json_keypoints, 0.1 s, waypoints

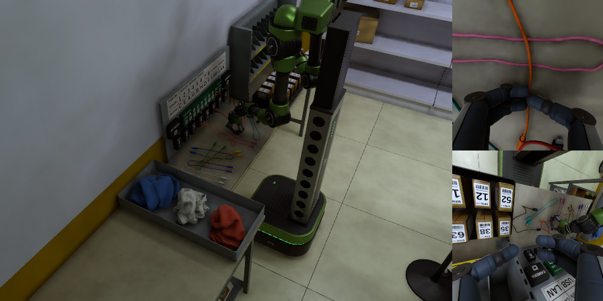R 301 -323 314, 10 46 -88, -24 87 43, 24, tips 0 -21 129, 12 20 131, -12 20 131. L 387 51 -1, -3 -2 -100, 100 1 -3, 0, tips 0 8 128, 12 -7 131, -12 -6 131. Base. Camera -429 1687 1490, 35 -66 -67, -88 -48 1
{"right": {"points": [289.0, -378.0, 419.6, 306.1, -341.7, 304.4, 295.5, -303.4, 323.3], "thumb": [0.0, -21.1, 129.3], "index": [11.5, 19.9, 130.7], "middle": [-11.5, 20.3, 130.7]}, "left": {"points": [390.2, 53.2, 119.2, 397.1, 51.3, -1.0, 377.1, 51.1, -0.5], "thumb": [0.0, 7.6, 128.1], "index": [11.5, -6.9, 130.5], "middle": [-11.5, -6.4, 130.9]}, "base": [0.0, 0.0, 0.000]}

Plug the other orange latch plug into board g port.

{"right": {"points": [289.2, -378.1, 419.5, 306.6, -341.9, 304.3, 296.1, -302.9, 323.7], "thumb": [0.0, -21.3, 129.8], "index": [11.5, 19.8, 130.8], "middle": [-11.5, 20.4, 130.7]}, "left": {"points": [387.7, 54.9, 114.1, 394.3, 53.1, -6.2, 373.5, 52.6, -5.5], "thumb": [0.0, 8.6, 129.4], "index": [11.5, -0.7, 130.9], "middle": [-11.5, -0.9, 130.4]}, "base": [0.3, -0.6, 0.000]}
